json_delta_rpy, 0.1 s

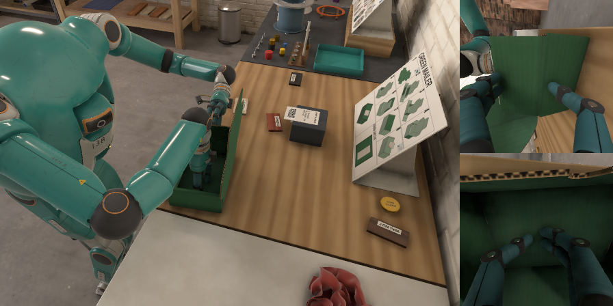R 436 -27 19, 1 3 -100, -1 100 3, 12, tips 0 -14 145, 12 14 146, -12 14 146. L 433 125 88, 3 -95 -32, 0 32 -95, 73, tips 0 27 143, 12 -63 145, -12 -63 145. Base. Camera 631 -620 742, -14 71 -70, 98 20 1

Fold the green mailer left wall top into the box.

{"right": {"grip": 0.16}, "left": {"position": {"x": 0.3, "y": -2.5, "z": -1.3}, "rotation": {"roll": 3.0, "pitch": 0.0, "yaw": 0.1}, "grip": 0.59, "thumb": {"thumb_x": 0.0, "thumb_y": 3.6, "thumb_z": 0.1}, "middle": {"middle_x": 0.0, "middle_y": -1.6, "middle_z": -0.1}}}
